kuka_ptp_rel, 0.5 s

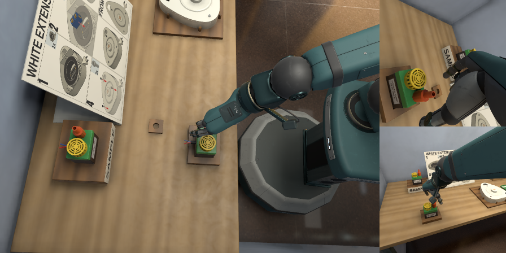R joints -17 1 118 21 -25, 532 141 136, 16 -21 -96, 81 59 0, 56, tips 15 -1 125, 15 97 125, 6 44 74. Torso joints 480. Camera 604 366 769, -3 -32 -95, -99 -11 7

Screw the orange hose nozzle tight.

PTP_REL {A1 0.13, A2 1.76, A3 1.93, A4 -3.69, A5 -0.10}
GRIP(24.5)
SET_thumb({thumb_x 0.1, thumb_y 15.7, thumb_z -0.3})
SET_index({index_x 0.1, index_y -21.1, index_z -0.3})
